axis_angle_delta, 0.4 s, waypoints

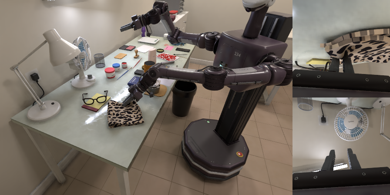R 615 -448 355, 87 -35 -34, 37 93 0, 30. L 716 -136 19, 74 -5 -67, 18 98 13, 8. Camera 878 604 631, -30 -74 -60, -93 37 1

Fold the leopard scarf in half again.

right position: 0.1 0.0 0.0
left position: 0.1 0.5 -0.4; rotation: -0.96 -0.04 -0.29 0.2; gripper: 0.6
